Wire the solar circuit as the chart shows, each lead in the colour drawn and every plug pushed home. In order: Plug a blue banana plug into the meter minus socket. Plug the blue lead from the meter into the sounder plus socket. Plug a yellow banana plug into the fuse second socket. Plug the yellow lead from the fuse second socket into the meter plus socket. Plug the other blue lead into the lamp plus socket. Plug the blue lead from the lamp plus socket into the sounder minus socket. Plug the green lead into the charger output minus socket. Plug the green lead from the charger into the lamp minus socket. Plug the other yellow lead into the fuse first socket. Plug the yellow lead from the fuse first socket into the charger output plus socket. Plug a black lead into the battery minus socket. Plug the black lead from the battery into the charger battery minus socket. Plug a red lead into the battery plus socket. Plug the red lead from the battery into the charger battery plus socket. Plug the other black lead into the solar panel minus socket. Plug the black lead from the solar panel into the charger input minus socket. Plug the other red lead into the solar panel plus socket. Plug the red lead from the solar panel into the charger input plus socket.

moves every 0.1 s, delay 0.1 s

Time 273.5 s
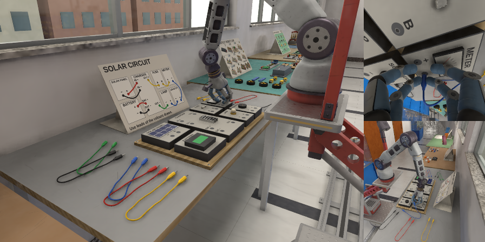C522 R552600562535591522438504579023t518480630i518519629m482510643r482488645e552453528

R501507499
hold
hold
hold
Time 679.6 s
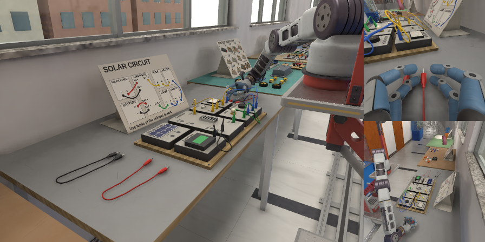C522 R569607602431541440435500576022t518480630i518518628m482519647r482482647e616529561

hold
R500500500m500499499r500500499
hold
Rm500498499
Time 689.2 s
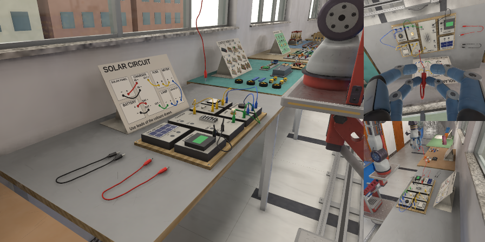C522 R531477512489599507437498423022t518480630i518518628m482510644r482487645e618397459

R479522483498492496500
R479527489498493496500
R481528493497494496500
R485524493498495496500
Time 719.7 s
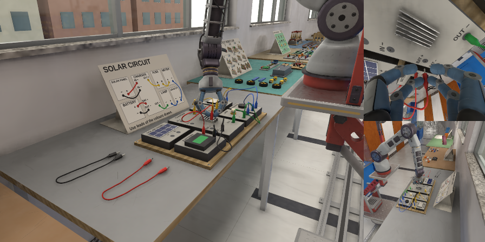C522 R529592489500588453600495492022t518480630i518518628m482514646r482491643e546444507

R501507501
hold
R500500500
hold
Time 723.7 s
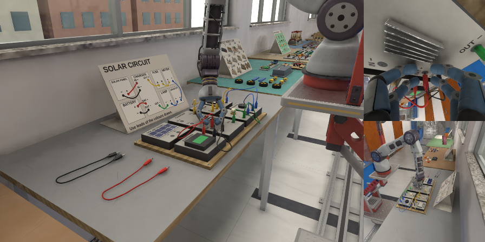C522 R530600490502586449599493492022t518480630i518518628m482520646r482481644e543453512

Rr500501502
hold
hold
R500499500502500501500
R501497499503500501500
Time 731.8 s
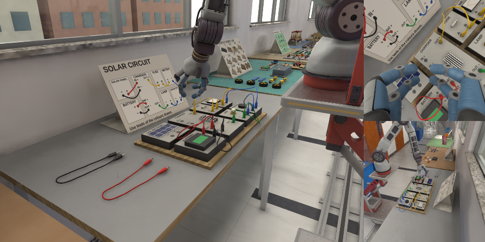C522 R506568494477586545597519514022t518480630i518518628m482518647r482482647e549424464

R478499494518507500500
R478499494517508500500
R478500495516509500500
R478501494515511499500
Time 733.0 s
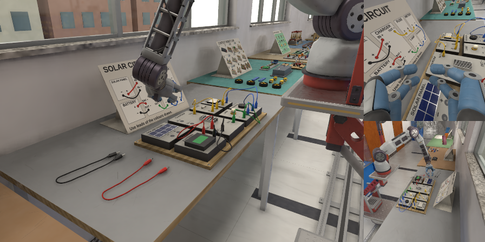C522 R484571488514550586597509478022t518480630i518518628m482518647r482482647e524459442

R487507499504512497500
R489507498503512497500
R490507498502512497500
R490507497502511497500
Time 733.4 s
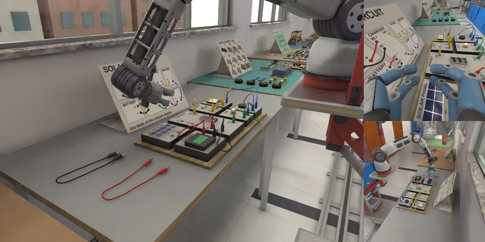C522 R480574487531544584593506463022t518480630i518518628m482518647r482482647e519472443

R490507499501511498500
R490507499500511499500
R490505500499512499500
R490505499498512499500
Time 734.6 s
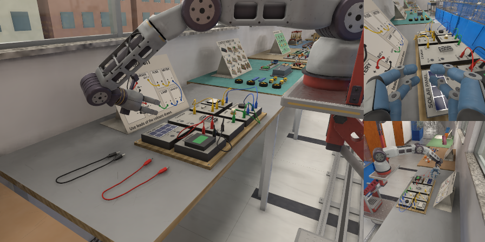C522 R473581486558545568576500435022t518480630i518518628m482518647r482482647e514498449

B500504500
B500514500
B501529500
B501544500
B500556500
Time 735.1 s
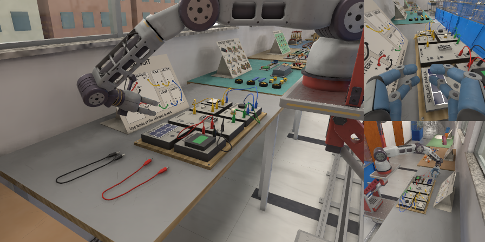C522 R469581480558545568576500435022t518480630i518518628m482518647r482482647e508498441

B500562500
B501563501
B501559501
B501551500
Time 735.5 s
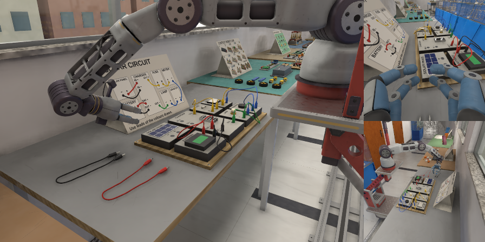C522 R456581459558545568576500435022t518480630i518518628m482518647r482482647e495498420

B501540500
B500525500
hold
hold
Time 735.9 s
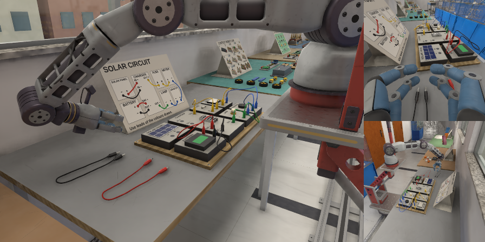C522 R447581446558545568576500435022t518480630i518518628m482518647r482482647e488498410

hold
hold
hold
hold
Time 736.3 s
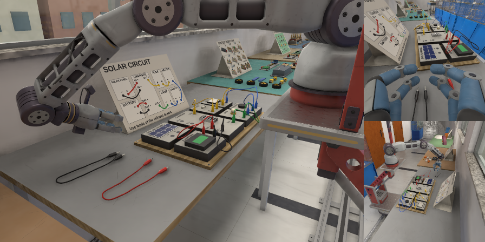C522 R448581447558545568576500435022t518480630i518518628m482518647r482482647e489498411

R499503501e498502501
R497510502e492504503
R496520503e487507505
R497526502e485509505
R500526499e486509503
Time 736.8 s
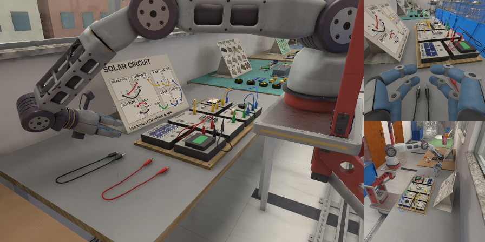C522 R446588448558545568576500435022t518480630i518518628m482518647r482482647e484501412

R501525498e487509502
R502522499e488506502
R503515498e490501502
R503507498
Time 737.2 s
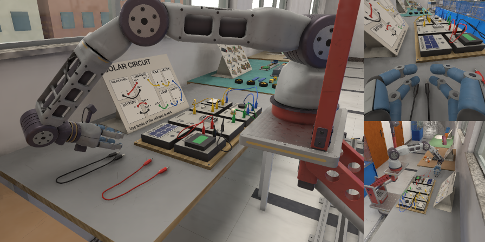C522 R447597447558545568576500435022t518480630i518518628m482518647r482482647e479504413

R502501498
hold
hold
hold
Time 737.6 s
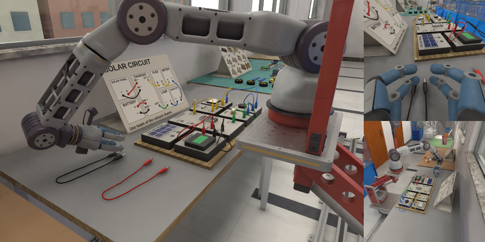C522 R448597447558545568576500435022t518480630i518518628m482518647r482482647e479503413

hold
R500502500500499500500
R500504500500498500500
R500506499500497500500
R500506499500496500500
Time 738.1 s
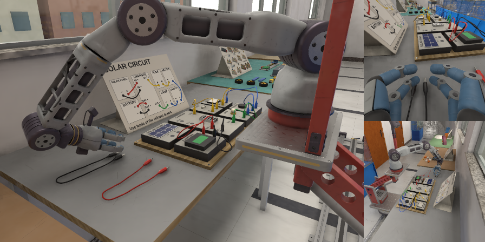C522 R448598447557545569577500436022t518480630i518518628m482518647r482482647e479504412

R500506498500496500500
R500506498500496500500
R500506499501496500500
R500506499501496500500
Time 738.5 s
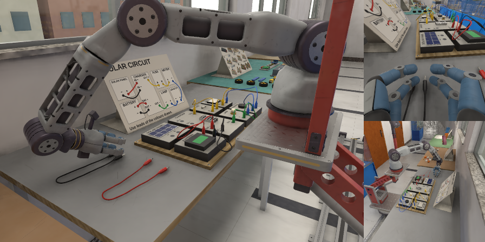C522 R448600446553545572581500441022t518480630i518518628m482518647r482482647e479504410

R500506498500496500500
R500506498500496500500
R501506499500496500500
R501507499500497500500
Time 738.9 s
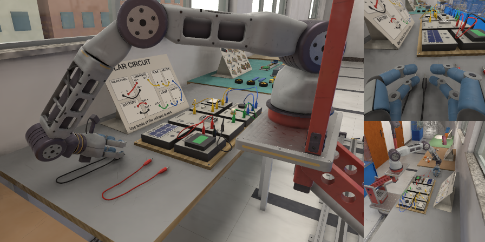C522 R448603445549544575584500445022t518480630i518518628m482518647r482482647e479505409

R500506498500497500500
R500506498500496500500
R500506498501496500500
R500505499501497500500
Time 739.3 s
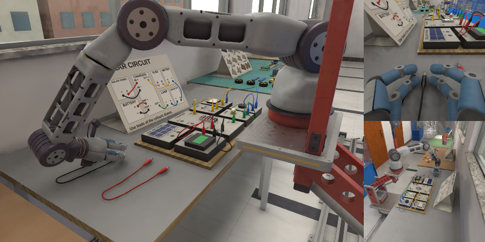C522 R448605445545544578586500450022t518480630i518518628m482518647r482482647e480506407

R500504500500498500500
R500502500
R500502500
R500502500
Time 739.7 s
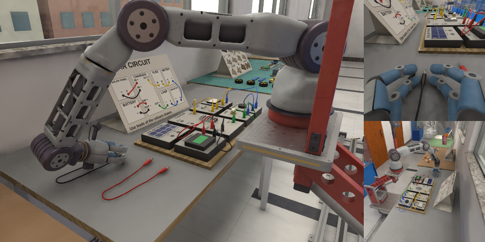C522 R448607445543544579588500452022t518480630i518518628m482518647r482482647e480506407

hold
R500502500
hold
R501503499
R500500500m500500499
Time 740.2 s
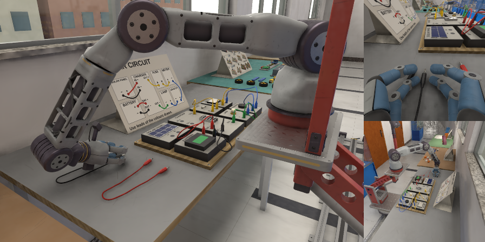C522 R448607445543544579588500452022t518480630i518518628m482517646r482482647e480507407

Rr500501499
hold
Rm500501500
hold
Rm500500501r500499501
R501501500
hold
R500502500
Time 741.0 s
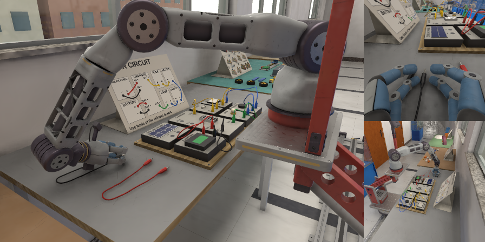C522 R448607445543544579588500452022t518480630i518518628m482517646r482482647e480507407

Rr500501500
Rm500501501
hold
Rr500501499
Rm500501500
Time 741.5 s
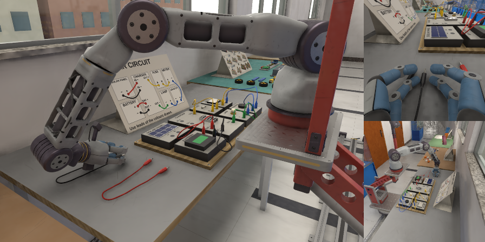C522 R448607445543544579588500452022t518480631i518518628m482518647r482482647e480507407

Rm500502500
Rr500499500
Rm500502500
hold
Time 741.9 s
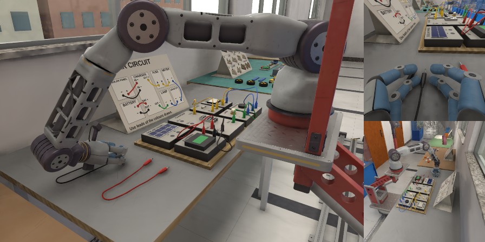C522 R448607445543544579588500452022t518480630i518518628m482518646r482483646e480507407

Rm500501500r500512497
Rm500488497r500514495
Rm500486496r500515494
Rr500513495
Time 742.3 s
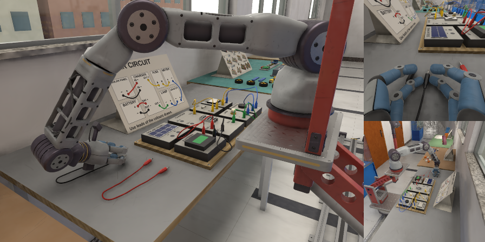C522 R448607445543544579588500452022t518480630i518518628m482516646r482492643e480507407

Rr500512495
hold
Rr500513495
Rr500513494
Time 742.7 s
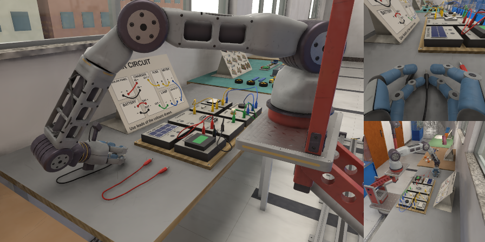C522 R448607445543544579588500452022t518480631i518518628m482516646r482494643e480507407

Rr500513493
Rr500514492
hold
Rr500514492
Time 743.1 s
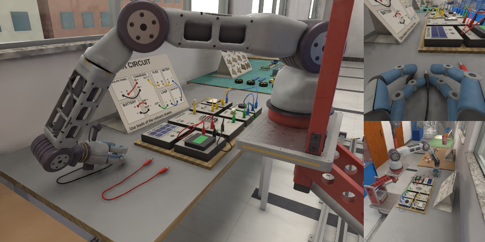C522 R448607445543544579588500452022t518480631i518518628m482517646r482495642e480507407

hold
hold
R501498501
R502492502
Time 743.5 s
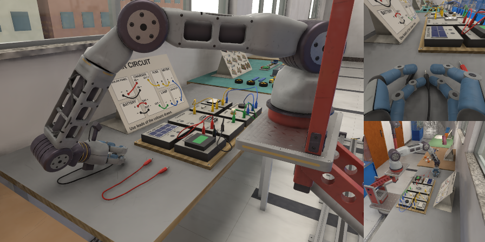C522 R448607445543544579588500452022t518480631i518518628m482517647r482496641e480506407

R502485503499498501500r500506499
R503481503499496502500r500510498
R505481504498494503500r500509498
R508484506496493504500
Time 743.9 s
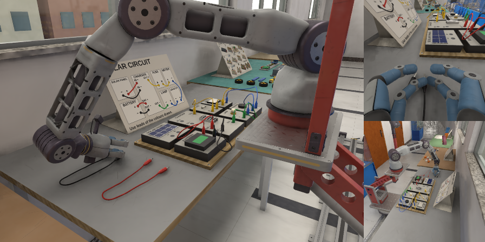C522 R449600446538546580590502456022t518480631i518518628m482511645r482500642e481496407

R510485508495492504500r500503498
R497505497502503498500r500502498
Rr500501498
hold
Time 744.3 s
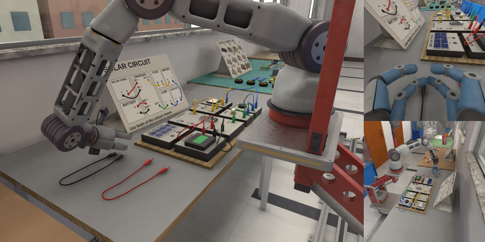C522 R449601446538546580590501457022t518480631i518518628m482511645r482499642e481496407

hold
Rr500503499
Rm500508502r500486505
hold
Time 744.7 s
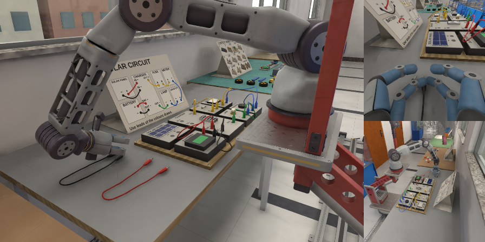C522 R449600446538546580590502456022t518480631i518518628m482510645r482496642e482496407

Rr500487504
Rr500493502
hold
hold
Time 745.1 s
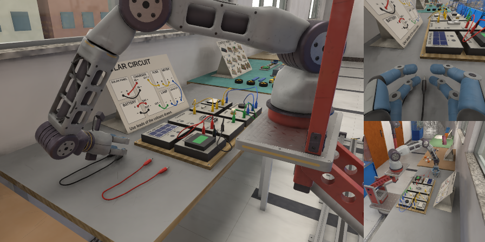C522 R449600446538546580590502456022t518480631i518518628m482518646r482483647e481496407

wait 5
R500501500
R500503500
R499505499500500499500
R498505499501500499500
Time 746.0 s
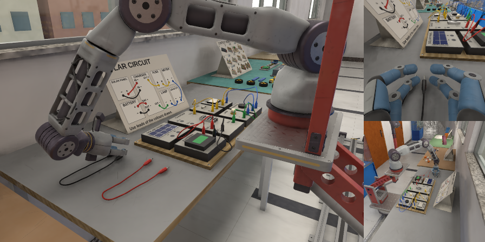C522 R449601446538546580590501456022t518480631i518518628m482518646r482483647e481497407

R498506498501500499500
R499506499501499499500
R499506499
R499506499501500499500
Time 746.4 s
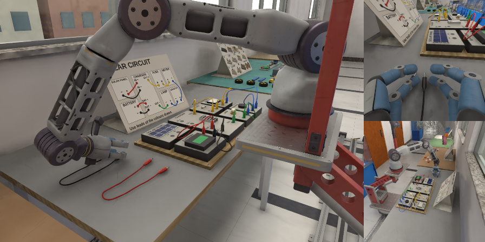C522 R448603446538544581590501457022t518480631i518518628m482518646r482483647e481501406

R499507499501500498500
R499507499
R499505499
R500504499500500499500
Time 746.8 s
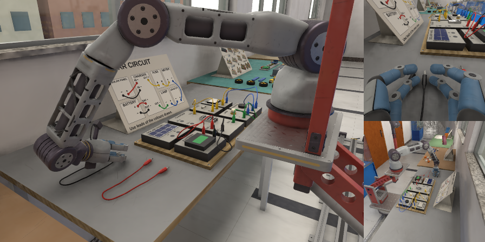C522 R448606445539543581590499457022t518480631i518518628m482518646r482483647e480504406

R500503500
R500503500
R500502500
R500502500
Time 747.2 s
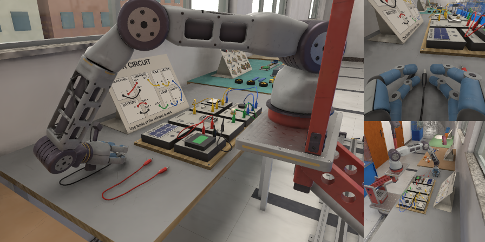C522 R448607445540542581590499457022t518480631i518518628m482518646r482483647e480506406

R500502501r500499500
R499503501
R500500500r500497500
Rr500496501
Rr500495501
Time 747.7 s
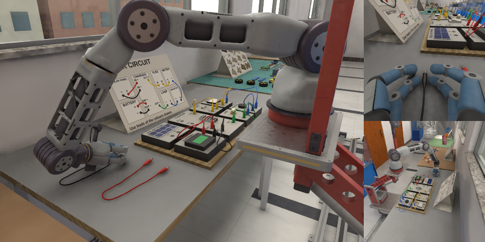C522 R448607445540542581590499457022t518480630i518518628m482518647r482483646e480506406

Rr500499500
hold
Rr500501501
Rr500502501
R499501500r500503501
R500502500r500503500
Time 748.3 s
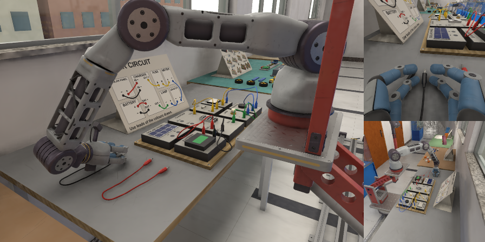C522 R448607445539543581590499457022t518480631i518518628m482518647r482482647e480506405

Rr500503499
R501502500500500500500r500502499
Rr500501498
Rr500501497
Rr500500497
Rr500499499
Rr500498501
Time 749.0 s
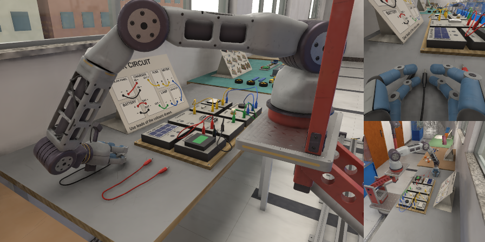C522 R448607445539542582590499457022t518480630i518518628m482517646r482482645e480506405

Rm500501501r500499502
Rm500502501
Rr500500502
R500502500499500499500m500503501r500500502
R500502501499500498500r500500502
Rr500499502
Rm500499500
